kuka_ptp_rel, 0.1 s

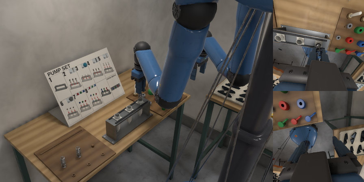R joints 31 -15 122 0 -107 -31, 300 -350 981, 0 0 -100, 0 -100 0, 94. L joints -32 10 96 0 -105 32, 431 -3 983, 0 0 -100, 0 -100 0, 19. Torso joints 845. Base. Camera -261 859 1710, 53 -64 -55, -76 -65 2

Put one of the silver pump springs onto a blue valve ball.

R: PTP_REL {A1 0.03, A2 0.04, A3 -0.05, A4 0.01, A5 0.00, A6 -0.03}
L: PTP_REL {A1 -0.02, A2 0.04, A3 -0.06, A4 -0.01, A5 0.00, A6 0.02}
L: GRIP(14.7)
